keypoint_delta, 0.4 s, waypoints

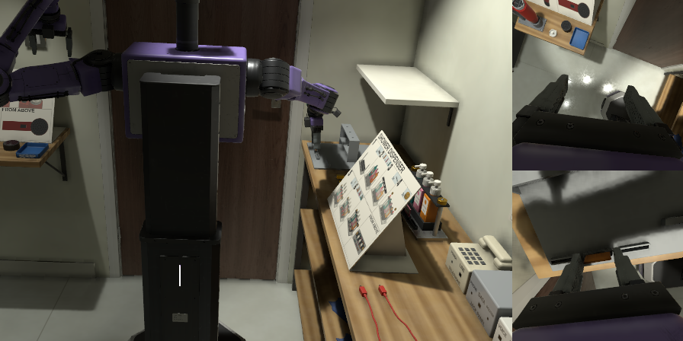R 291 784 2034, 11 99 1, 2 1 -100, 52. L -630 376 1680, -15 90 41, 97 7 21, 94. Base. Camera 828, 2 41 91, 100 -5 0

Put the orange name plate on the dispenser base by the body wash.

R500500500501501456499500544 L500500500 B500500500
